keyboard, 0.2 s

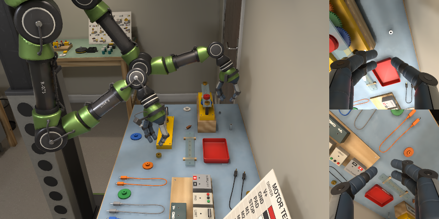R -63 635 849, 0 100 -1, -72 1 70, 24, tips 0 -21 146, 12 20 146, -12 20 146. L 259 659 1182, -2 100 0, 85 2 -53, 24, tips 0 21 145, 12 -20 147, -12 -20 147. Base. Camera 851, -3 51 86, 100 5 0

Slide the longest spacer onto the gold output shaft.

L> d18 f8 w7 x1
